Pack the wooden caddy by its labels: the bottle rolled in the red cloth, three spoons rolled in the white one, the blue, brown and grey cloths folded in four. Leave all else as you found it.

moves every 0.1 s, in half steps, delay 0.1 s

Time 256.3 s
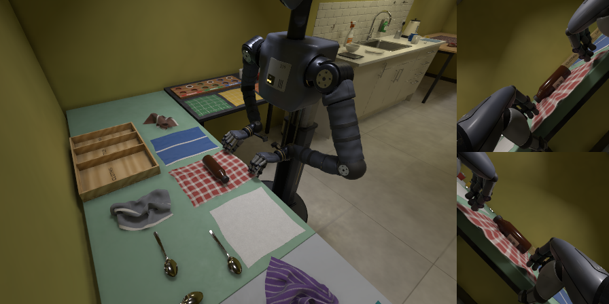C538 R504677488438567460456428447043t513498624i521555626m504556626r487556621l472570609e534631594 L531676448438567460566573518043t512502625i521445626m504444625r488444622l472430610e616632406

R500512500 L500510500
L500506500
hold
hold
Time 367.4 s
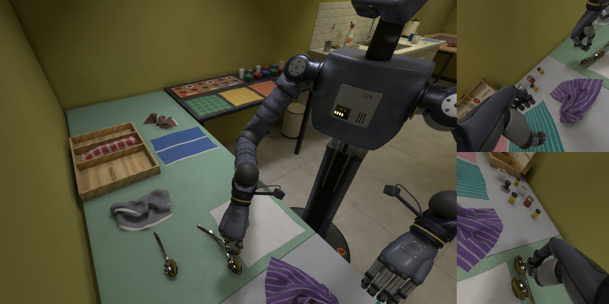C538 R510657344500600500468500405000t514545623i524549625m505551624r490543556l478542551e524630444 L588633310488599488584516551060t515490624i521416626m504416625r488416621l473413609e695591324

R510498489500498500500 L504500500 B500500495
R509498491500498500500 L504498500 B500500496
R506500492500498500500 L503498499 B500500497
R505500494500498500500 L503500499 B500500498
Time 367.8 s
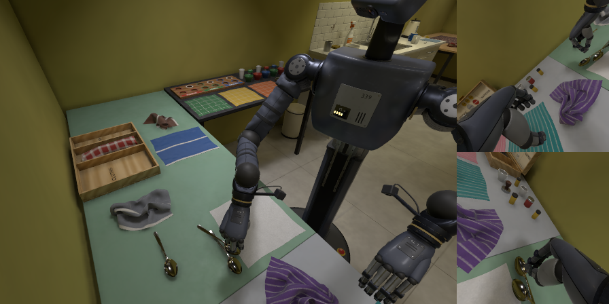C538 R511656343500600500468500405000t514545623i524549625m505551624r490543556l478542551e524629443 L587633310488599488585516551060t515490624i521416626m504416625r488416621l473413609e695591323

R505500496 L504500500
R505500496500498500500 L504500500500498500500
L503500499
R504500497 L503500499
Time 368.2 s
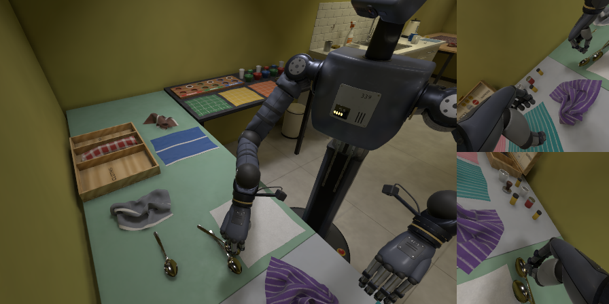C538 R512657342500600500469500405000t514545623i524549625m505551624r490543556l478542551e525629443 L588633310488599488584516551060t515490624i521416626m504416625r488416621l473413609e695590323

hold
hold
hold
R490500511498504499500t502509497i498495498m500497498
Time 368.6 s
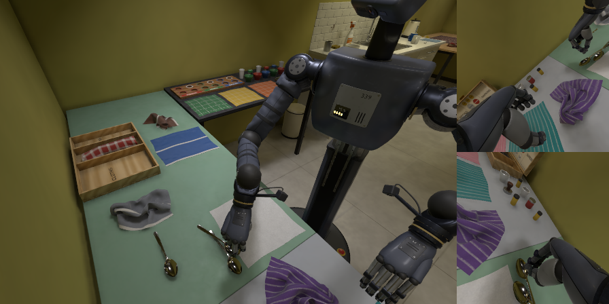C538 R512657342500600500469500405000t514545623i524549625m505551624r490543556l478542551e525629442 L588633310488599488584516551060t515490624i521416626m504416625r488416621l473413609e695590323

R480502521496510495500t502499499i500503500m501503500r500500503l501499502
R470504532495516493500t501488501i501513502m501511501r500496505l501498506
R464508540493522492500t501484502i500513500m501513502r500497509l501498507
R463512541490524493500t500486502i500512500m500510501
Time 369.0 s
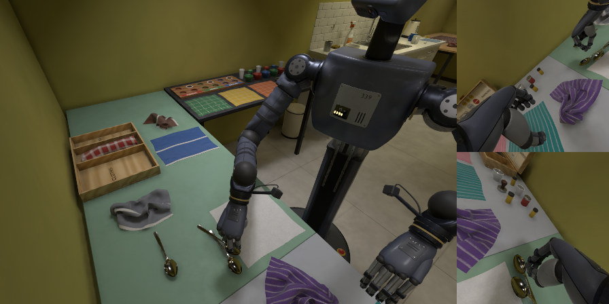C538 R507657347503600497460498408003t515539623i524556626m506558624r490541560l479540555e525631449 L588633310488599488584516551060t515490624i521416626m504416625r488416621l473413609e695590323

R465516541490522493500r500501503l500500503
R467520537491522491500r500500502
R470524536491522491500r500500501
R475526530492518494500
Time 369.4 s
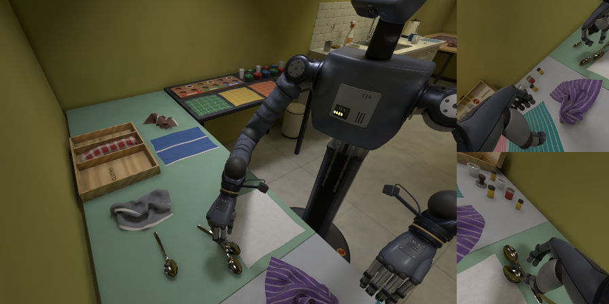C538 R500661355509599488445495417021t515529624i524565626m506565625r490540566l479539559e527635459 L588633310488599488584516551060t515490624i521416626m504416625r488416621l473413609e695590323

R480528526495512497500
R486526518496508498500
R492522511496506498500
R495512504
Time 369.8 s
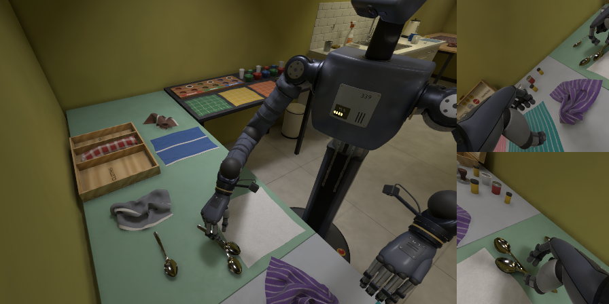C538 R496667360510598483437493422022t515529624i524565626m506565625r490540566l479539559e529636463 L588633310488599488584516551060t515490624i521416626m504416625r488416621l473413609e695590323

hold
R500500500
hold
Rt500503500i500497500m500497500
R499504502t500505499i499497499m500498499r500500499
R497510501t500502500i500498500m500498500r500501500
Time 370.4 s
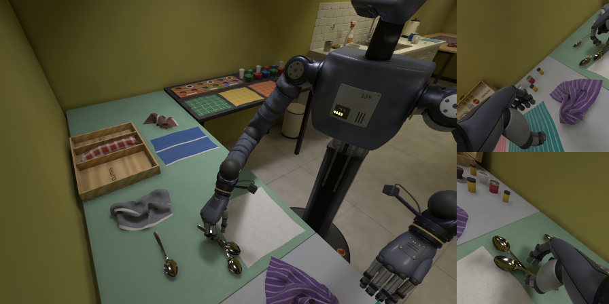C538 R495668361510598483437493423017t515531624i524563625m506563625r490540566l479539559e529636464 L588633310488599488584516551060t515490624i521416626m504416625r488416621l473413609e695590323

R497518501t500503500i500498500m500499500
R498522499t500499501i500500501r500500501
R500520500t500499500
R500518500t500499500
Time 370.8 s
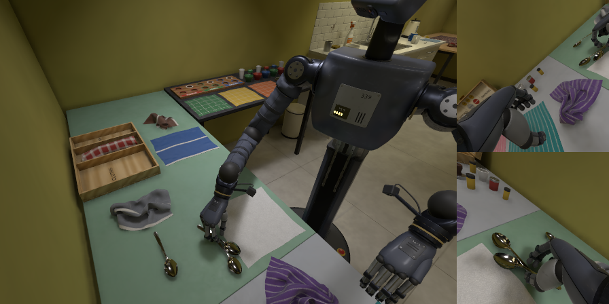C538 R495673361510598483437493423016t515531624i524562626m506562625r490540566l479539559e530637464 L588633310488599488584516551060t515490624i521416626m504416625r488416621l473413609e695590323

R500514500
R500510500i500500499
hold
hold
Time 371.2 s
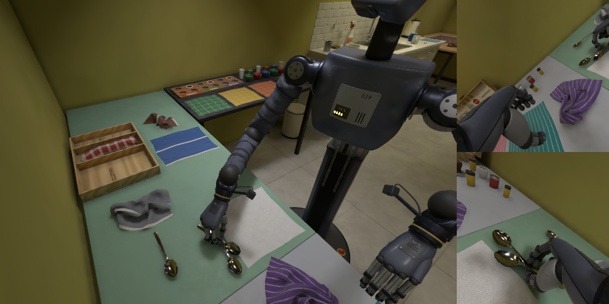C538 R495675360510598483437493423016t515531624i523562625m506562625r490540566l479539559e531637464 L588633310488599488584516551060t515490624i521416626m504416625r488416621l473413609e695590323

hold
Rt500504500i500497500m500497500
Rt500505500i500496500m500496500
Rt500505500m500496500
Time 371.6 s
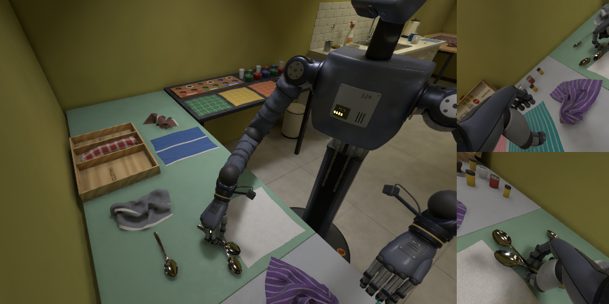C538 R495675360510598483437493423011t515534624i524560625m506560625r490540566l479539559e531637464 L588633310488599488584516551060t515490624i521416626m504416625r488416621l473413609e695590323

Ri500496500m500496500
Rt500504499i500499500m500499500r500500499
Rt500505498i500498499m500498499r500500497l500500497
Rt500506498i500498499m500498499
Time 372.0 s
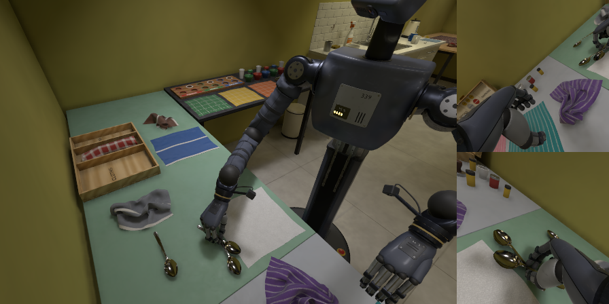C538 R495675360510598483437493423005t515538624i524558625m506558625r490540565l479539559e531637464 L588633310488599488584516551060t515490624i521416626m504416625r488416621l473413609e695590323

Rm500497499r500500497
Rr500500497l500500498
Rt500503500r500500497l500501498
Rl500501498
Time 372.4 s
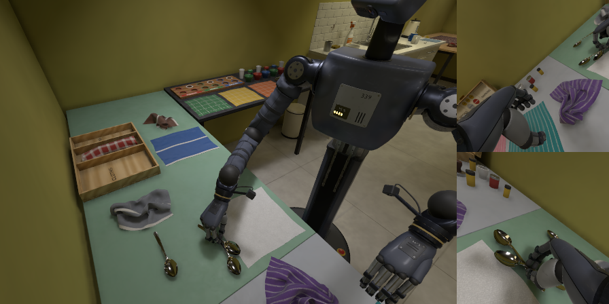C538 R495675360510598483437493423004t515539624i524557625m506557625r490540561l478540555e531637464 L588633310488599488584516551060t515490624i521416626m504416625r488416621l473413609e695590323

Rt500503499r500501498l500501498
hold
hold
R500498500t501506498i499497499m500495498r499501499
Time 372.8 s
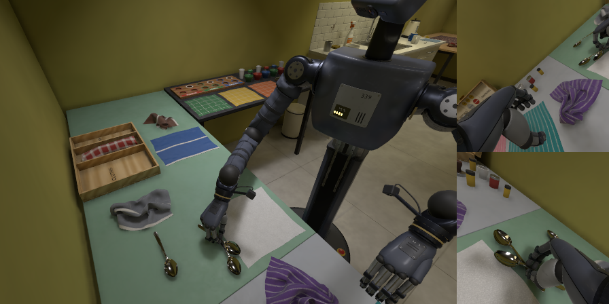C538 R495675360510598483437493423004t515538624i524557625m506557625r490541559l478541553e531637464 L588633310488599488584516551060t515490624i521416626m504416625r488416621l473413609e695590323

R500494500t501507498r499501498l500500499
R502488501l500501498
R502484501i499497499r500501498
R501484503r500501498
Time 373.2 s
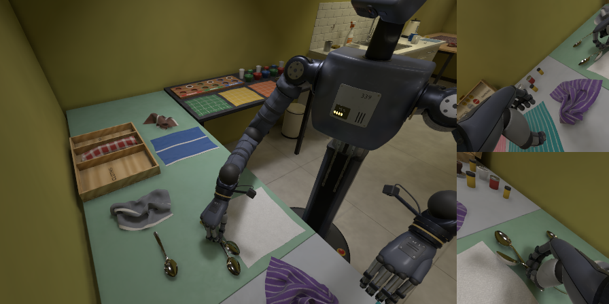C538 R495672361510598483437493423000t516541623i523556624m507555624r490542557l478542552e530637464 L588633310488599488584516551060t515490624i521416626m504416625r488416621l473413609e695590323

R502484501i500497499m499498499
R502486501r500501499
R500488500
R500490500t499504499
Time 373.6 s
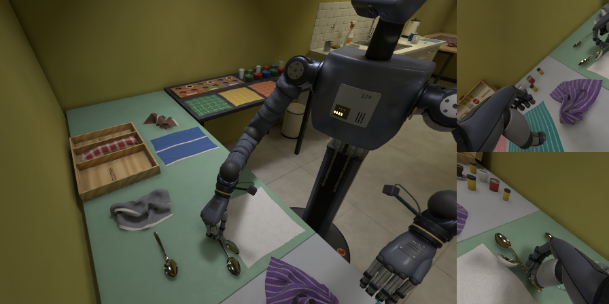C538 R495669361510598483437493423000t516543623i523554624m506553623r490543556l478542551e530637464 L588633310488599488584516551060t515490624i521416626m504416625r488416621l473413609e695590323

R500494500t499494502i500500501m501503502r500497510l501497508
hold
Ri500502501
hold
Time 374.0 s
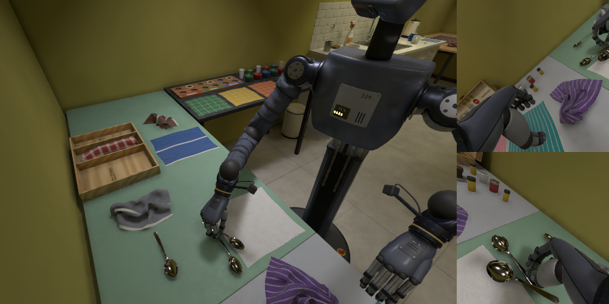C538 R495669361510598483437493423003t515538624i523555625m507556625r490540566l479539559e530637464 L588633310488599488584516551060t515490624i521416626m504416625r488416621l473413609e695590323

hold
hold
hold
R511498497503500504500t500494500i500506500m500506500
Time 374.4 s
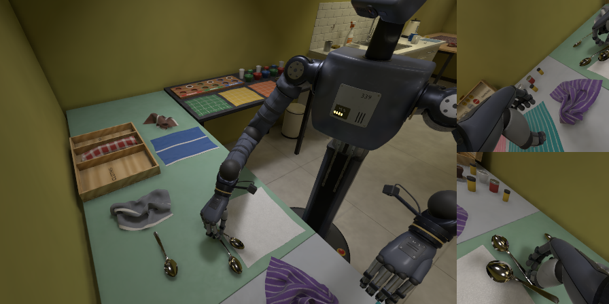C538 R495669361510598483437493423004t515538624i523556625m507556625r490540566l479539559e530637464 L588633310488599488584516551060t515490624i521416626m504416625r488416621l473413609e695590323

R523496491503500508500t500486500i500514500m500514500
R533494488504502513500t500479500i500520500m500521500
R540494487507502517500i500516500
R542496488506502519500
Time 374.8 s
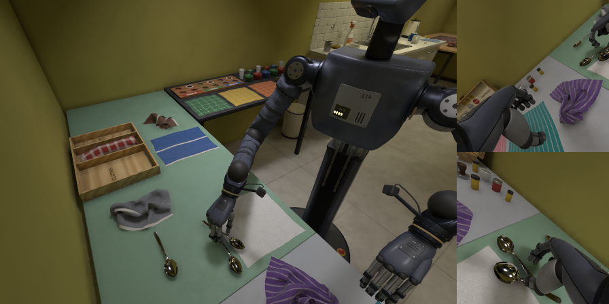C538 R502668359501599486437490423042t515519625i523575625m507576626r490540566l479539559e534639462 L588633310488599488584516551060t515490624i521416626m504416625r488416621l473413609e695590323

R540500489506502519500
R534504491
R525508495502500505500
R519512499
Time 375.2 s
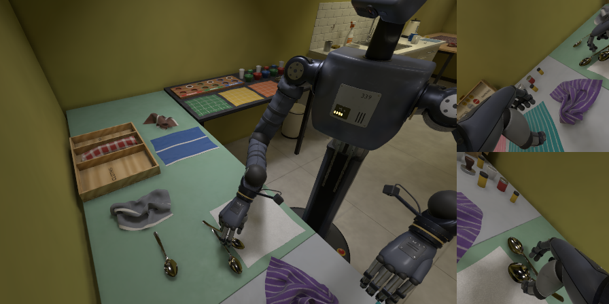C538 R509669357492599489437486423048t515515625i523578625m507578625r490540566l479539559e539641460 L588633310488599488584516551060t515490624i521416626m504416625r488416621l473413609e695590323

R512512499
R507506499
R503502499
hold
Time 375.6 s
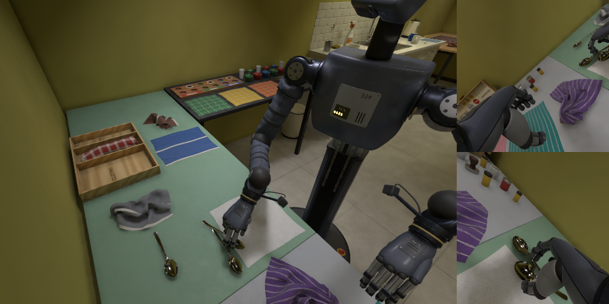C538 R511670357491599489437486423048t515515625i523578625m507578625r490540566l479539559e540641460 L588633310488599488584516551060t515490624i521416626m504416625r488416621l473413609e695590323

hold
R500502500
R500506500
R500512500
R499516502
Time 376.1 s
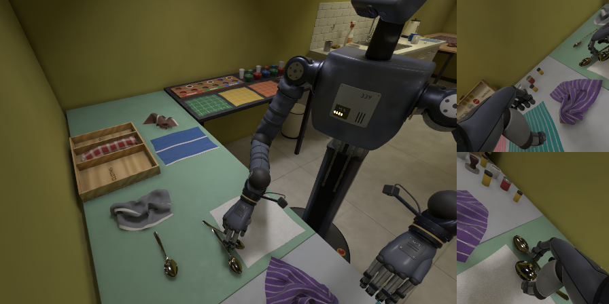C538 R511672357491599489437486423048t515515625i523578625m507578625r490540566l479539559e540642460 L588633310488599488584516551060t515490624i521416626m504416625r488416621l473413609e695590323

R499514502500502500500
R500512500
R500510500
R500506500
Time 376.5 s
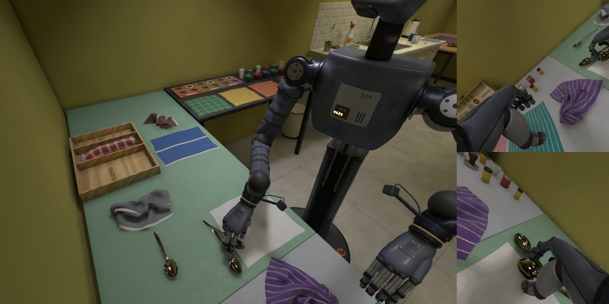C538 R510675357491599489437486424048t515515625i523578625m507578625r490540566l479539559e541642460 L588633310488599488584516551060t515490624i521416626m504416625r488416621l473413609e695590323

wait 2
Rt500503500i500499500m499498500
Rt500506500i500495500m500495500
Rt500506500m500495500
Rt500505500i500496500m500495500
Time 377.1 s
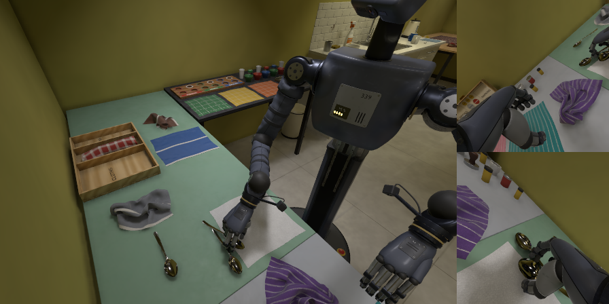C538 R510675357491599489437486424041t515519625i523575625m506575625r490540566l479539559e541642460 L588633310488599488584516551060t515490624i521416626m504416625r488416621l473413609e695590323

Rt500505500i500496500m500495500
Ri500496500m500495500
Rt500499500i500496500m500500499
Ri500496500m500502500
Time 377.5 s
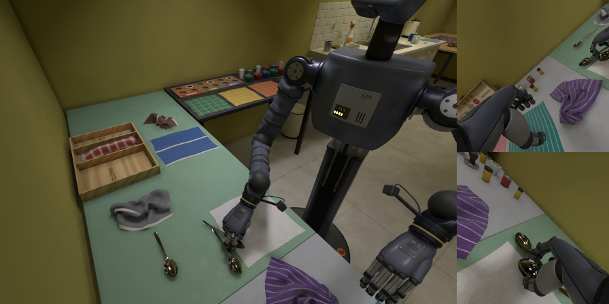C538 R510675357491599489437486424031t515524625i523570625m506570625r490540566l479539559e541642460 L588633310488599488584516551060t515490624i521416626m504416625r488416621l473413609e695590323

Ri500496500
Ri500496500
Ri500496500
Ri500496500
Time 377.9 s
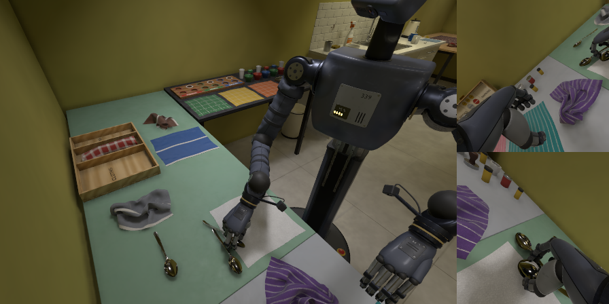C538 R510675357491599489437486424033t515521625i523566625m506572625r490540566l479539559e541642460 L588633310488599488584516551060t515490624i521416626m504416625r488416621l473413609e695590323

Ri500495500
Ri500495500
Ri500495500
Ri500495500
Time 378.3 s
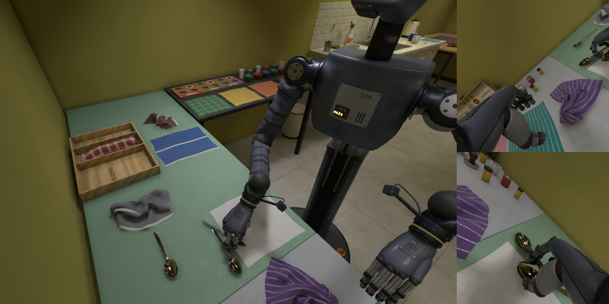C538 R510675357491599489437486424030t515521625i524560625m506572625r490540566l479539559e541642460 L588633310488599488584516551060t515490624i521416626m504416625r488416621l473413609e695590323

Ri500495500
Ri500494500
Ri500494500
Rt501505499i500498499m500498499
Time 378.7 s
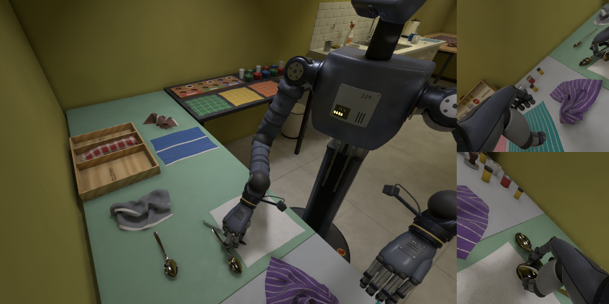C538 R510675357491599489437486424027t515521625i524554626m506572625r490540566l479539559e541642460 L588633310488599488584516551060t515490624i521416626m504416625r488416621l473413609e695590323

Rt501510498i499498498m500495499r500500498l500501499
Rt501514497i499497497m500494498r500500497l501500497
Ri499497499l501500497
Rt500507499i499497500m500497500r500500497l501501497
